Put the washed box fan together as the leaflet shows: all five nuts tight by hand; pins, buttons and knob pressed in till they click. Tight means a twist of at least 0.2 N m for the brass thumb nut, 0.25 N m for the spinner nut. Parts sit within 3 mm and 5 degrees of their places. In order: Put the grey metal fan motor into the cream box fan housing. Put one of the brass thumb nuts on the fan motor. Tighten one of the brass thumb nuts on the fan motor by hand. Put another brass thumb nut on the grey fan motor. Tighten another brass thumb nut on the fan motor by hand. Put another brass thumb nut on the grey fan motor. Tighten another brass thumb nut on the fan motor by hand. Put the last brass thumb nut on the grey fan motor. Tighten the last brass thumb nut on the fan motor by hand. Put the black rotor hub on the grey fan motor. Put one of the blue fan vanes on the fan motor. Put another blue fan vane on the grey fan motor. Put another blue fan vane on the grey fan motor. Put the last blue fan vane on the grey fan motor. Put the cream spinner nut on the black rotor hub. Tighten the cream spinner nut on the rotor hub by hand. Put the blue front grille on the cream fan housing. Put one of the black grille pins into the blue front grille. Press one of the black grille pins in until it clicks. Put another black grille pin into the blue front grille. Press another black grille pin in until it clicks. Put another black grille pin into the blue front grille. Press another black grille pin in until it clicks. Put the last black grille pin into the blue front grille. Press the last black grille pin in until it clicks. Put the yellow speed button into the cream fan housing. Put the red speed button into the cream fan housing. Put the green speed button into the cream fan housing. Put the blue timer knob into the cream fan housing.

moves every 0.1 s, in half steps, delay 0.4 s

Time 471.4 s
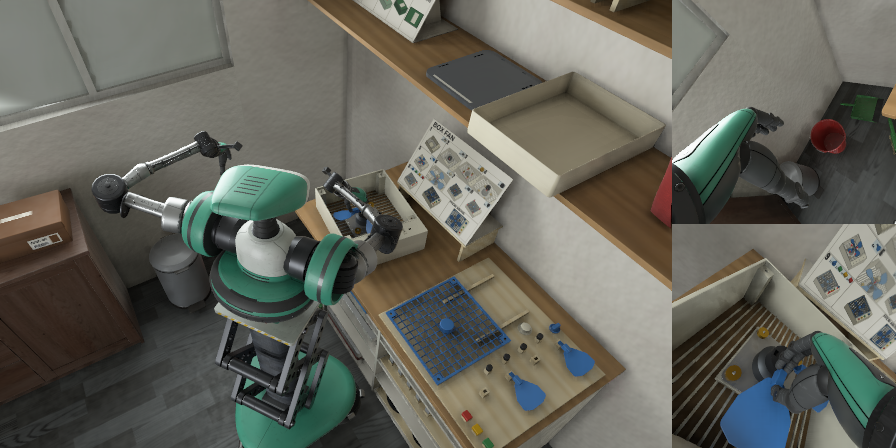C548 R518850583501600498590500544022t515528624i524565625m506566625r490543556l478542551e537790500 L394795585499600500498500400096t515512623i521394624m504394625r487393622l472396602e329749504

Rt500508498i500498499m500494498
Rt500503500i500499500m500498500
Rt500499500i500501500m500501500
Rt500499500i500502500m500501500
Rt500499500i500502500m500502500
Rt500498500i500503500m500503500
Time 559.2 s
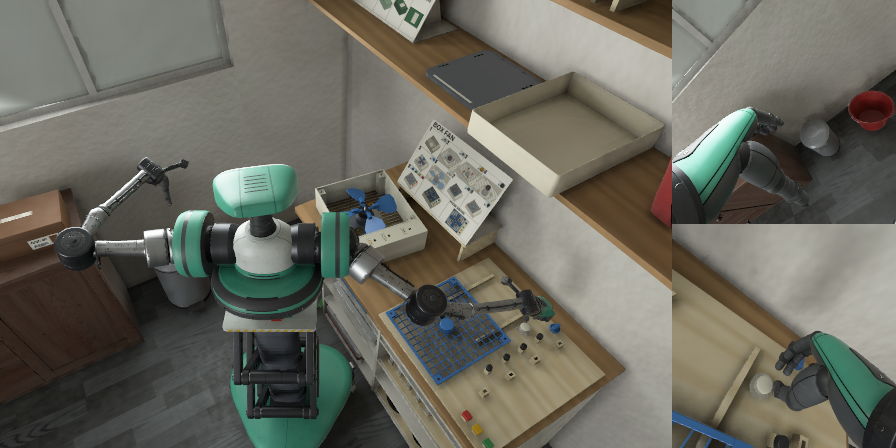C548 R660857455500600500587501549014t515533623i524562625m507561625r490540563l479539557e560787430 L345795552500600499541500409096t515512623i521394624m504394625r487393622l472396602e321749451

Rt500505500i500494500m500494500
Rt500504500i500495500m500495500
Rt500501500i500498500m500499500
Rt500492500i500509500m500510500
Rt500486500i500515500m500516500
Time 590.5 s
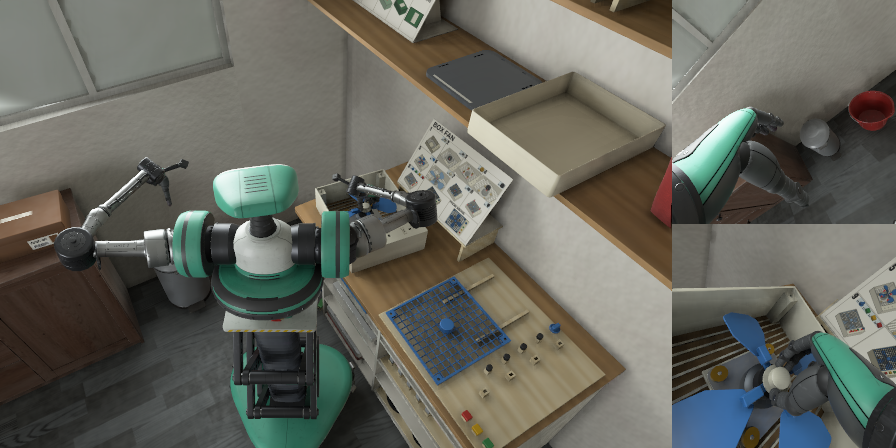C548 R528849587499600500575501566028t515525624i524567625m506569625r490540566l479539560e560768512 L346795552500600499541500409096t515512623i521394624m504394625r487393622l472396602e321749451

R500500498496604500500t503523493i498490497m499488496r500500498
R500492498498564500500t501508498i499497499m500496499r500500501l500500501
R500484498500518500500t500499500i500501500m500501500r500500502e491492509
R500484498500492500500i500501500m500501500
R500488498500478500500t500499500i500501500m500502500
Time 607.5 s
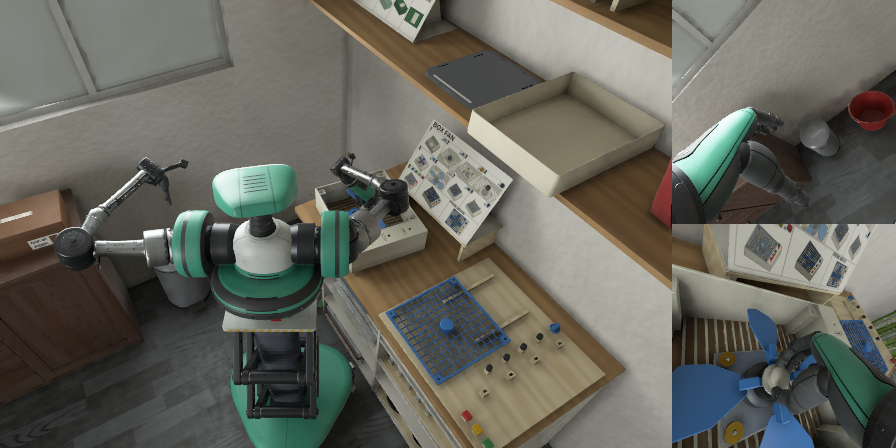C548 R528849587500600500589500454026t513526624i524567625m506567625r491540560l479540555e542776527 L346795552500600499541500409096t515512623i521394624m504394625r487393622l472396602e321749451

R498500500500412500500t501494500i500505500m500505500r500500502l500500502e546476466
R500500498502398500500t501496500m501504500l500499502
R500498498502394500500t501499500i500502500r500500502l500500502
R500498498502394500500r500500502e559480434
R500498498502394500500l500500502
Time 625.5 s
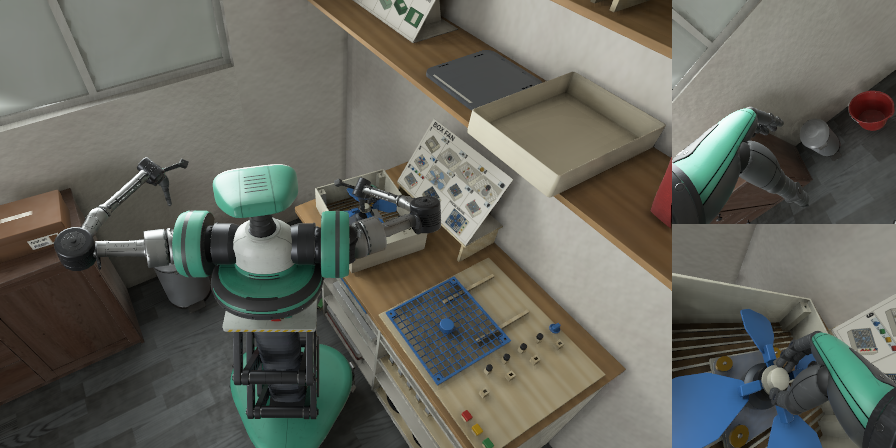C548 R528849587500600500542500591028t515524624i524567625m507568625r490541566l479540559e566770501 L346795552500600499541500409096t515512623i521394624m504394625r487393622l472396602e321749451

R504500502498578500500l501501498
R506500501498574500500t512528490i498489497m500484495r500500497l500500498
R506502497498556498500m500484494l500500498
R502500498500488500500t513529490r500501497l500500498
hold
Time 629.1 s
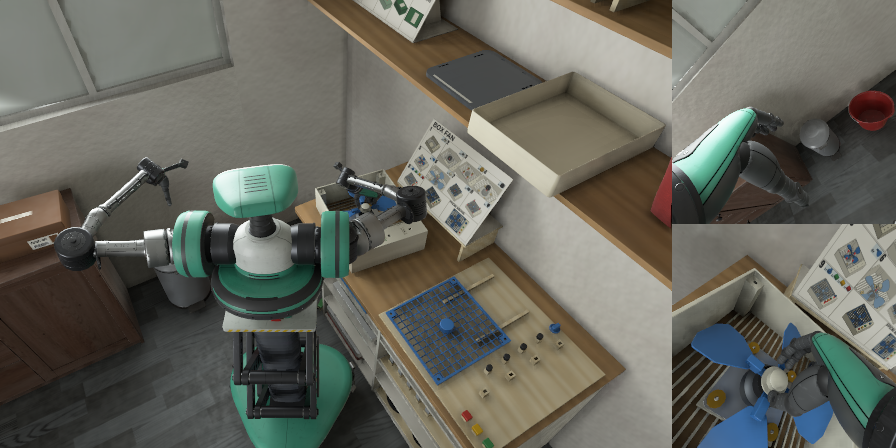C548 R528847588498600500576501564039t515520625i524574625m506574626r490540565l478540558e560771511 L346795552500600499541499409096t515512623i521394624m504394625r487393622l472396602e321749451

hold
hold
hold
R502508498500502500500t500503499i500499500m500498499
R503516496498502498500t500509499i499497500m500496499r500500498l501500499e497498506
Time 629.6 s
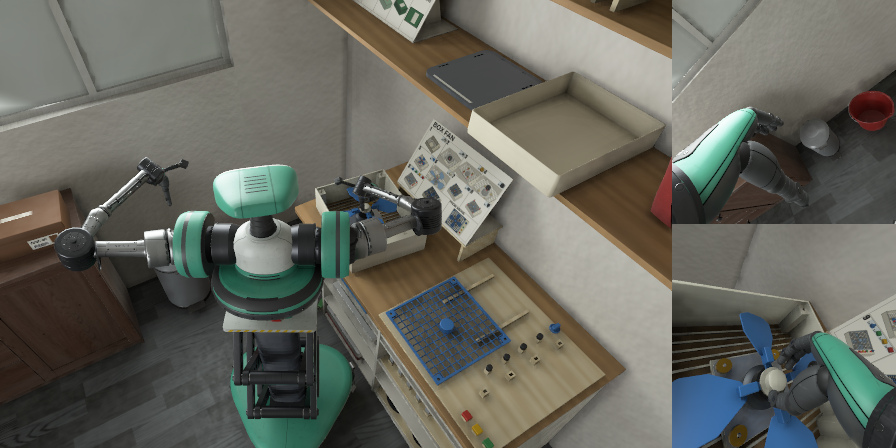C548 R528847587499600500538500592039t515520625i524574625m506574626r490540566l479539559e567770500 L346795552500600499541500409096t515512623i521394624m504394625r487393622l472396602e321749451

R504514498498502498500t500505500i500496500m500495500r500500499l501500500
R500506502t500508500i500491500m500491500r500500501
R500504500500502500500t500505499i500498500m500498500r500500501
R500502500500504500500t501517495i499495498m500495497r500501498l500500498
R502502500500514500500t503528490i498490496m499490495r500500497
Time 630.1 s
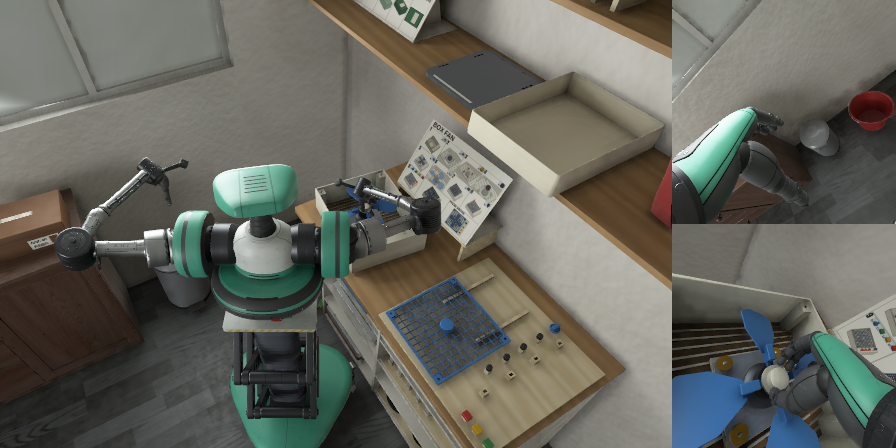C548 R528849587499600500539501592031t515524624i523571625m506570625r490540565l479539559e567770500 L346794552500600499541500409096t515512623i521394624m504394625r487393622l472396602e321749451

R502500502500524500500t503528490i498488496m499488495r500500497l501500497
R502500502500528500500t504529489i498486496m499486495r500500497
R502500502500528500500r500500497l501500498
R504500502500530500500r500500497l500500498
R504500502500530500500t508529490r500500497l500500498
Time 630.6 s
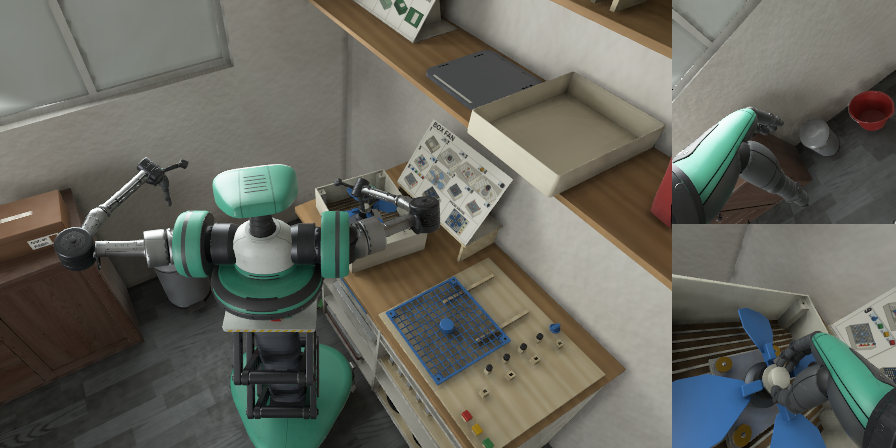C548 R528850587499600500548501588026t514527624i523568625m506569624r490540563l479539557e566770502 L346795552500600499541500409096t515512623i521394624m504394625r487393622l472396602e321749451

R504500502500530500500
R504500502500530498500t512529490i498488497m500485495r500501497l500501498e485500524
R506502499500530498500
R506502499498530500500
R506502499498532500500t514530489m499484494r499501499l500501499
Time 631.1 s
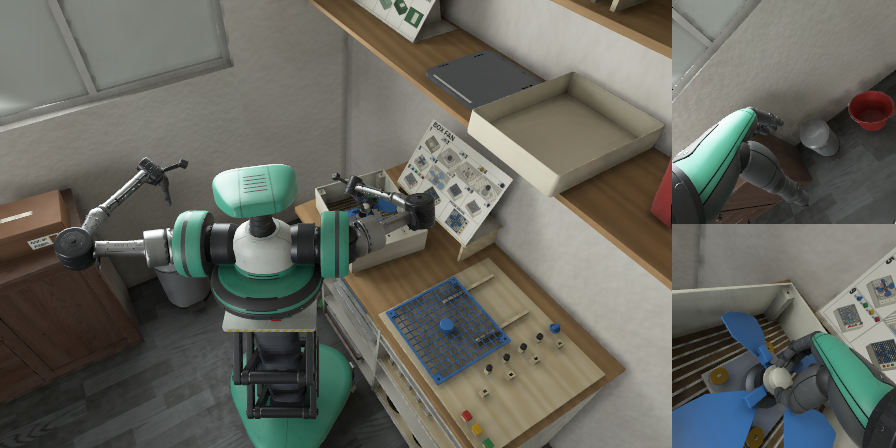C548 R527849587499600500570501571025t509527624i524566624m506569625r491540559l479539553e563772507 L346795552500600499541500409096t515512623i521394624m504394625r487393622l472396602e321749451

R506502497500530500500
R506502497500524500500
R507502495498518498500r500501499l500501499
R505502493498514498500t502526490i498492497m499483493
R503502494498512500500t494519493i498490497m499480492r500502499
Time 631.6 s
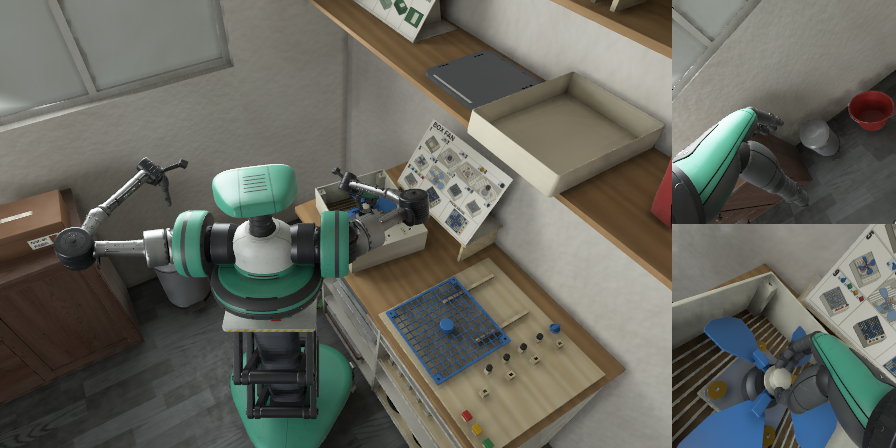C548 R527849588499600501584500554024t513527624i524564624m507569625r490541557l478541551e559772512 L346795552500600499541499409096t515512623i521394624m504394625r487393622l472396602e321749451

R499502492498510500500t492509497i499492498m500486495
R497500492500510500500
R495500495500516500500t493504499m500491497e490498513
R496500497498524500500t493499502i500494499m500494499
R496500497498528500500t493495503i500496499m500496499
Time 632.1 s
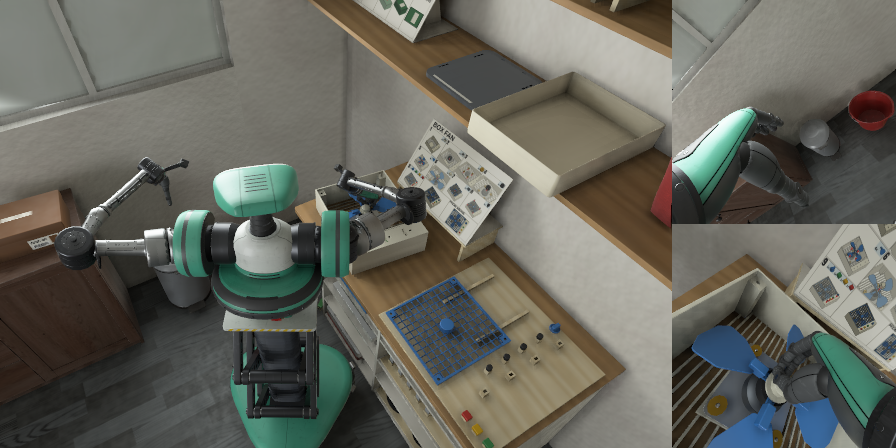C548 R529850588500600500590500543000t525551616i522559623m505560623r490543556l478542551e557773514 L346795552500600499541500409096t515512623i521394624m504394625r487393622l472396602e321749451

R495502495498528502500t493492504i500496499m500496499
R495502495498528502500t492491504i500497499m500497499
R493502495498528500500t492490505i501498500m500497500r500499501l500500501
R493504495498528500500t492489504i501499500m499498500r500499502l501499502
R495504493498526500500t493489504r500499503l501499503
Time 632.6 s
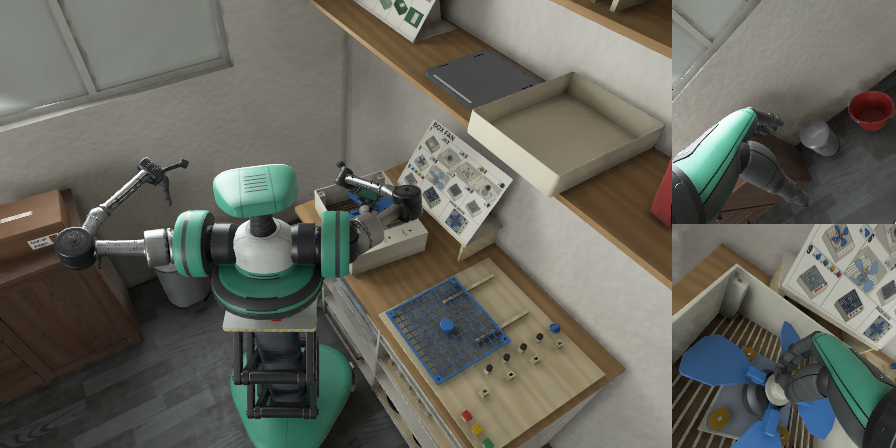C548 R529849588499600500598500520000t523550618i523559625m507560625r490543556l478542550e554774518 L346795552500600499541500409096t515512623i521394624m504394625r487393622l472396602e321749451

R495504495498516500500m500499499r500499503l501499503
R495504495t494490503i500501500r500499503l500499503
Rm500499500r500499503
Rr500499503l500499502
hold
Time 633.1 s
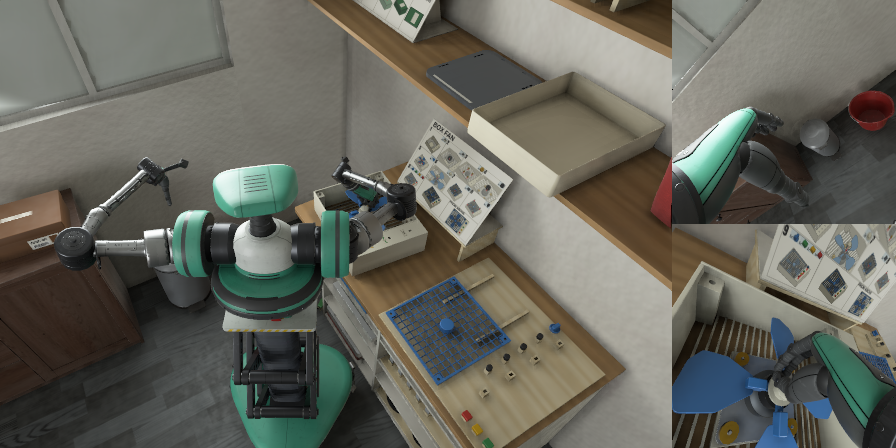C548 R529849588500600500600500501000t521544621i524559625m506561625r490542559l479541553e550775521 L346795552500600499541500409096t515512623i521394624m504394625r487393622l472396602e321749451

R495498495t494489503i500503501m500502500r500500502l501500502
R495492495500498500500i500502501m500501500r500500502
R495488495t494483503i500508501m500507500r500500502l500500502
R497488494500496500500t494478502i500512500m500512500r500500502l500500502
Rt494479500i500512500m500512500
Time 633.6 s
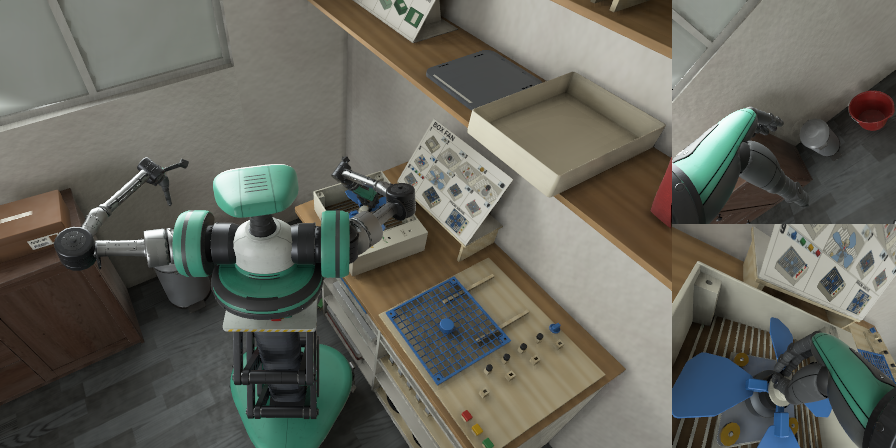C548 R529849588500600500600500500006t521541622i524561625m506562625r490541563l479540557e550775522 L346795552500600499541499409096t515512623i521394624m504394625r487393622l472396602e321749451

R500496500t497488500l500500501
Rt500498500
hold
R500500500500502500500t501504500i500498500m500498500
R500496496498508500500
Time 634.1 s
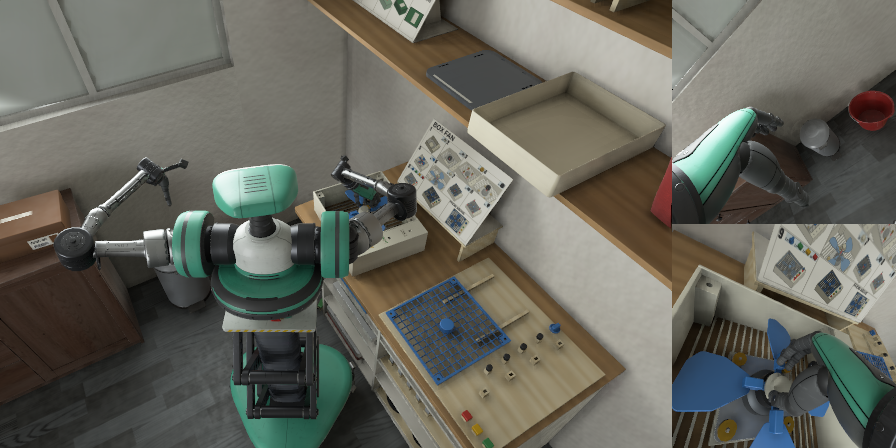C548 R528847587500600500600500502045t514515625i524575626m506575625r490541566l478539559e551774521 L346795552500600499541500409096t515512623i521394624m504394625r487393622l472396602e321749451

R497494494498514500500m500499500e495492507
R495494493500518500500t500501500
R495498493500522500500
R497500492500522500500
R497500490500522500500
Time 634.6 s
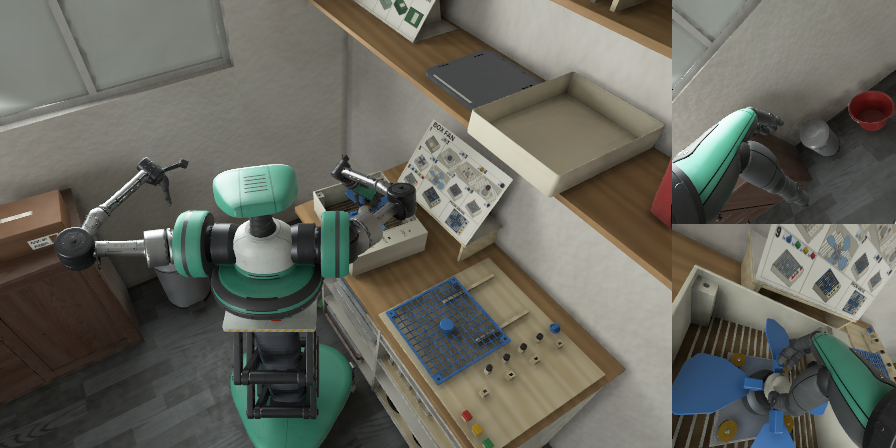C548 R528846587500600500600500497039t515519625i524574626m506574625r490541566l478539560e550774522 L346795552500600499541500409096t515512623i521394624m504394625r487393622l472396602e321749451

R497500490500522500500
R497500492498518500500
R498500496498510500500
R500500498500504500500
hold
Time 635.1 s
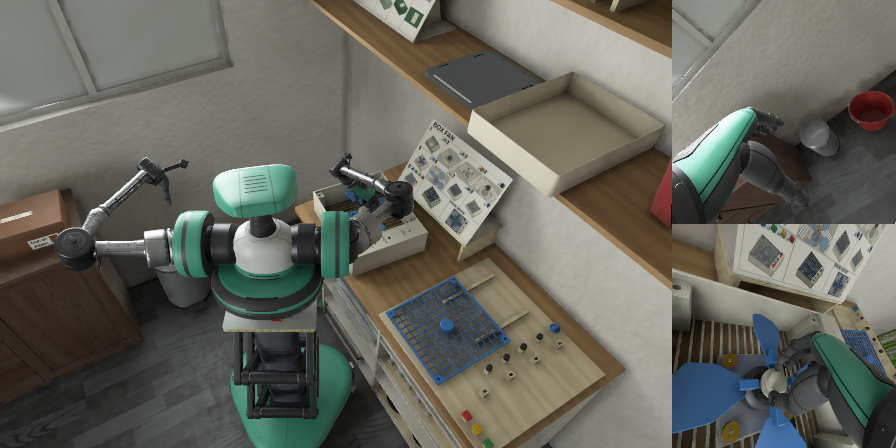C548 R527846584500600500597500476039t515520625i524573626m506574625r490541566l478539560e548775523 L346795552500600499541500409096t515512623i521394624m504394625r487393622l472396602e321749451

R500500500
Rt500501500i500498500m500499500
R500504500t500506499i500496499m500497499l501500499
R502508498t500502500i500499500m500498500l501500500
R500512498
R500512500i500501500
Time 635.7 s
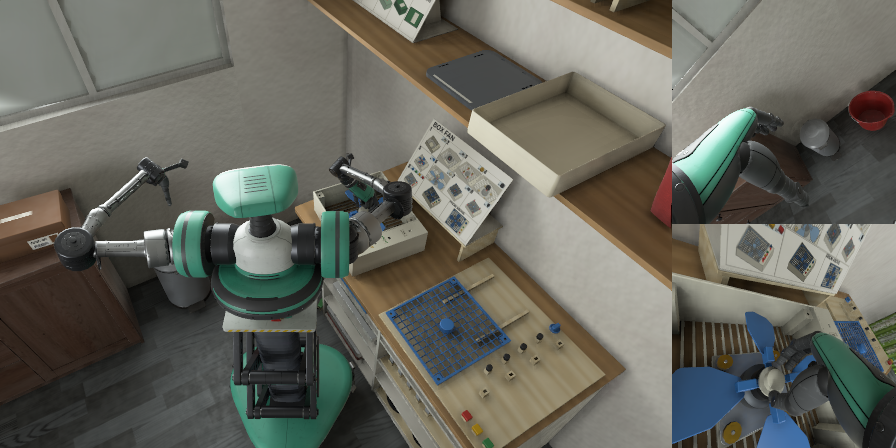C548 R527846584500600500596500472039t515520625i524573626m506574625r490541566l478539560e547776524 L346795552500600499541500409096t515512623i521394624m504394625r487393622l472396602e321749451

R500510500
R500508500
R500506500
R500506500
hold
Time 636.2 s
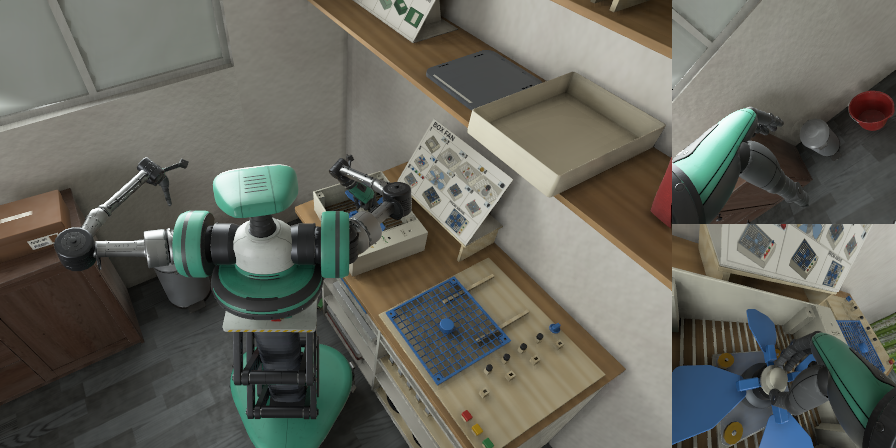C548 R527849584500600500596500472035t515522625i524572625m506572625r490541566l479539559e547777524 L346795552500600499541500409096t515512623i521394624m504394625r487393622l472396602e321749451

Ri500502501
hold
Ri501503501
Rt500504500i501498500m500497500
Rt500506500i500494500m500494500
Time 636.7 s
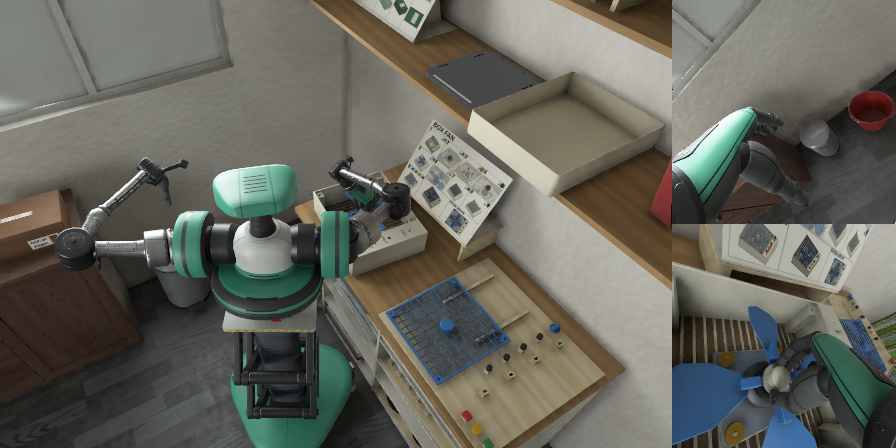C548 R527850584500600500596500472034t515522625i523571626m506572626r490541566l479539559e547777524 L346795552500600499541500409096t515512623i521394624m504394625r487393622l472396602e321749451

Rt500506500i500494500m500499500
Rt500502499i500498499m500498499
Rt501514496i499493497m500493497r500500499l500500499
Rt502525492i498487496m500487495r500500497l500500497
R500500500t503533488i498483495m499483494
Rr500500497l500500497
Rr500500497
Rl501501498
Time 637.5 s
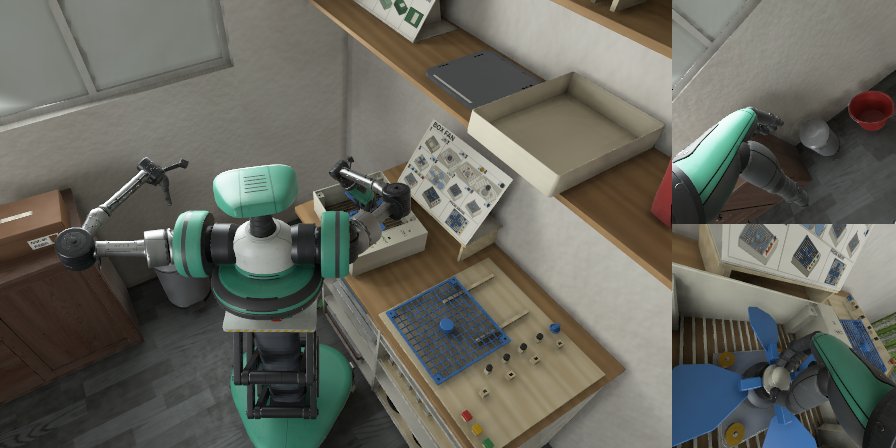C548 R527850584500600500596500472030t515525624i524568625m506571626r490541564l479539558e547777524 L346795552500600499541500409096t515512623i521394624m504394625r487393622l472396602e321749451

Rr500500497l501501498
hold
Rr500501497l500500498
hold
hold
R500500500502506504500t503531489r499501498l500501499
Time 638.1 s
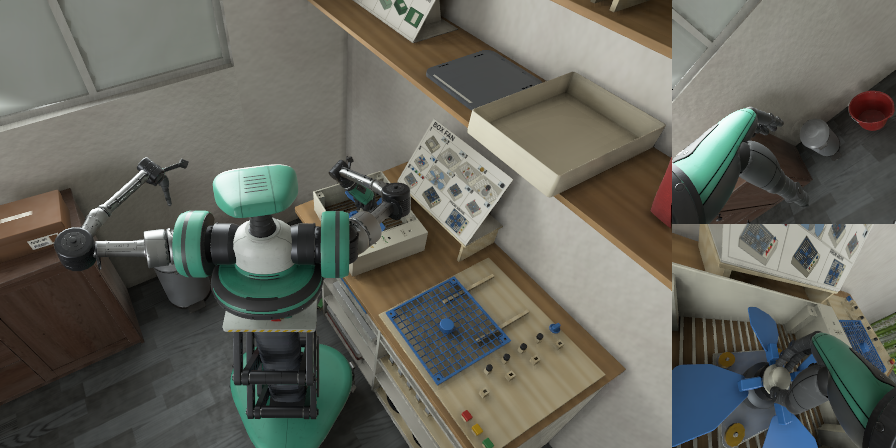C548 R527850584501600499596499472029t515525624i524568626m506571626r490541559l479540553e546777524 L346795552500600499541500409096t515512623i521394624m504394625r487393622l472396602e321749451

R500500500502510504500
R500500500500512502500
R500500500500514502500
R500500498500514502500
R500500498500514502500
R500500498500516502500
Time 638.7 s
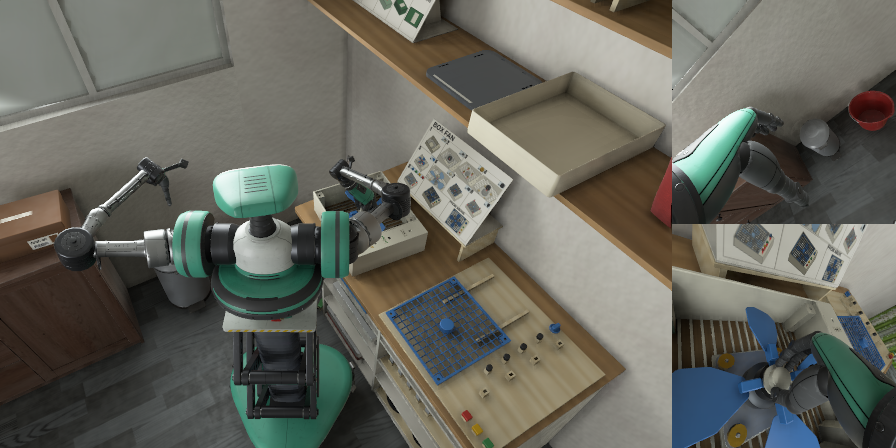C548 R527850584500600500594500466029t514525624i525568626m506571626r490542556l478541551e546778525 L346795552500600499541500409096t515512623i521394624m504394625r487393622l472396602e321749451

R500500498500516502500t508531489m499482493r500501500
R498500496500512502500
R498500496500508502500
R500498500500500500500t511531489
hold
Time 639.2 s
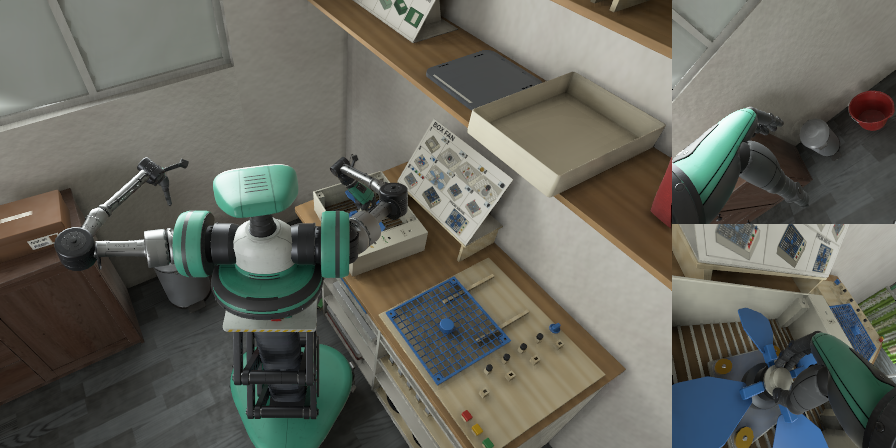C548 R527850584501600500588500453028t511526624i525567625m507572626r490542556l478541551e544779526 L346795552500600499541500409096t515512623i521394624m504394625r487393622l472396602e321749451

hold
hold
Rt511531488m498481492
hold
R500498500500504502500t512532488
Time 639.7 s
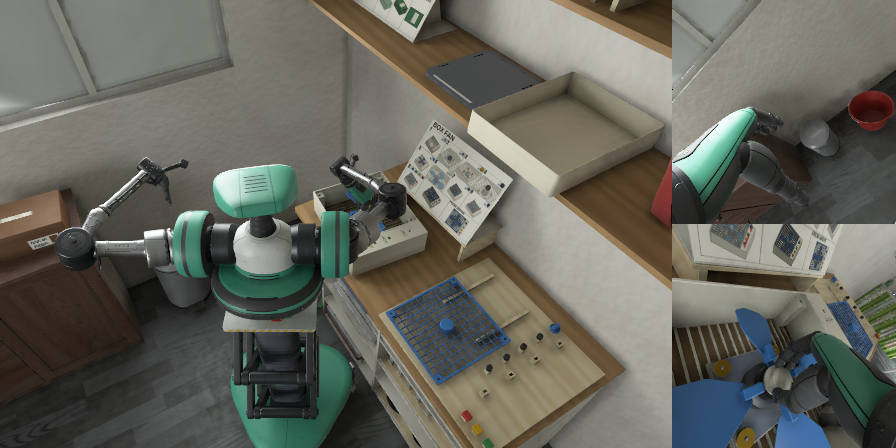C548 R527850584501600500588499453028t512526624i525567625m507572626r490543556l478541551e544779526 L346795552500600499541500409096t515512623i521394624m504394625r487393622l472396602e321749451

R500498498500508502500
R500498498500510502500
R500500500500512502500
hold
Rt512532488i497487496m499480492
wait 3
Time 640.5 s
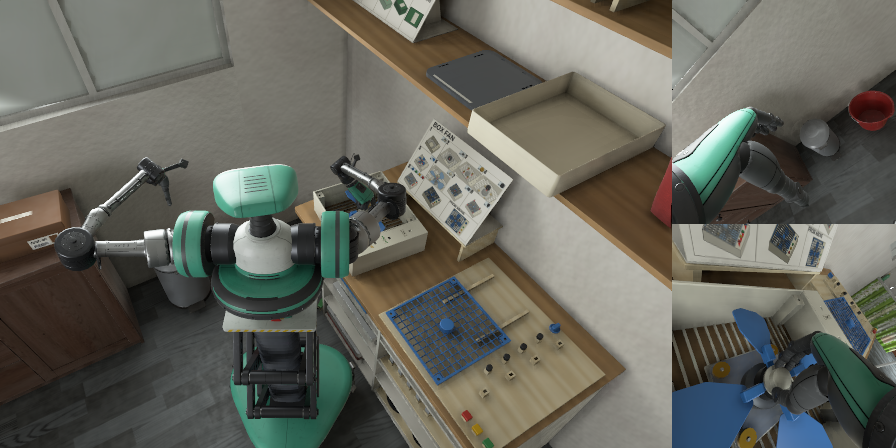C548 R527850584501600500585499448028t513526624i525565625m506572626r490543556l478541551e543779526 L346795552500600499541500409096t515512623i521394624m504394625r487393622l472396602e321749451

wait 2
R500498498t506518495i498493498m500489496
R500498498500500500500t499502500i500499500m500499500
R500492498t498499500i500501500m500501500
R500486498
R500480500m500502500
R502478500t500499500i500501500m500502500
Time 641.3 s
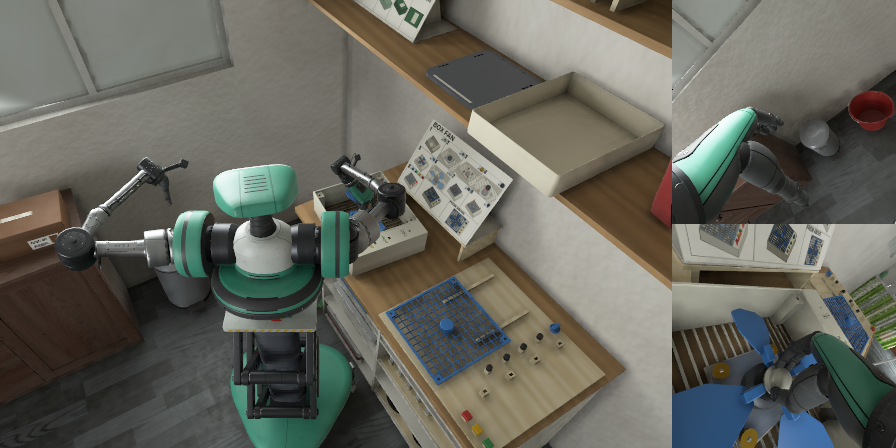C548 R527850584501600500586499448029t515525624i524565625m506572626r490543556l478541551e543779526 L346795552500600499541500409096t515512623i521394624m504394625r487393622l472396602e321749451

R502486500t501493500i500507500m500506500r500499502l500499502
Rt501494500m500503499
Rt501497500i499505500m500500499r500498506l500498505
Rt501500500m500497499r500499504l500499503
R500498500500496500500
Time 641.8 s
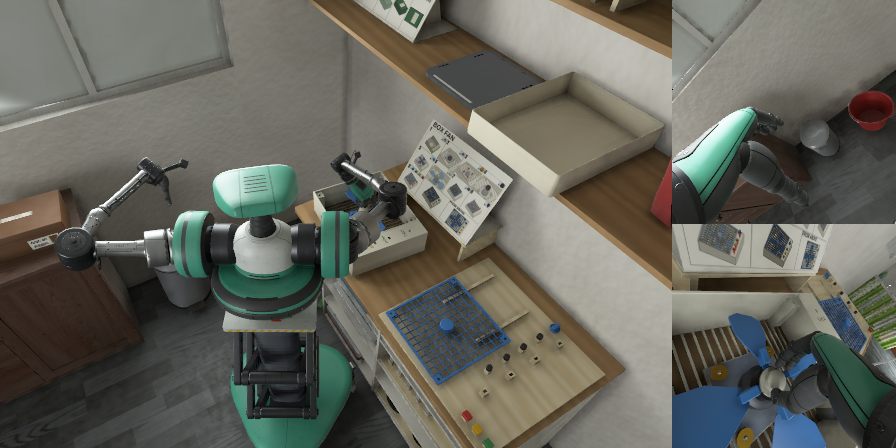C548 R528846584501600500585499448039t514520625i525571625m506577626r490542557l478541553e544778526 L346795552500600499541500409096t515512623i521394624m504394625r487393622l472396602e321749451

R500486498500486500500i500501500r500500502l501500502
R500474498502472500500
R500458500502454500500r500500502
R502446500500438500500r500500502l500500502
R507442493500430498500r500500502e548460460
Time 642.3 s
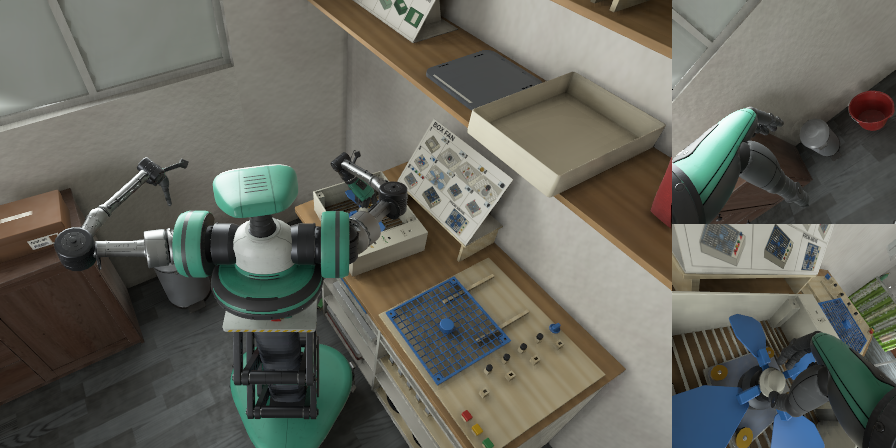C548 R527845584501600500588499452040t515519624i524574625m506575625r490541562l478539556e545777526 L346795552500600499541500409096t515512623i521394624m504394625r487393622l472396602e321749451

R516448482500428498500t500497500i500503500m500503500e557462443
R541468453500424500500e577472404
R564490426500422500500
R576500410502422500500t500496500i500504500m500504500
R573500408502422500500t500498500i500502500m500502500
